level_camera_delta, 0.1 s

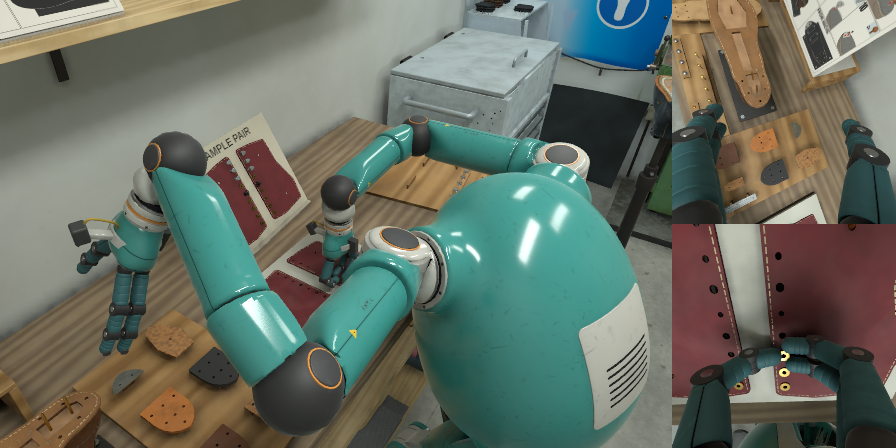R 6 767 846, 0 100 0, 55 0 84, 1, tips 0 -11 129, 12 6 129, -12 9 131. L -319 482 489, -54 82 -18, -55 -19 81, 126, tips 0 75 145, 12 -74 147, -12 -74 147. Base. Camera 1611, 0 58 81, 100 0 0

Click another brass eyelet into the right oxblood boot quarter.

R500498501500500500499t500503498i500501500m500498499 L500500500 B500500500
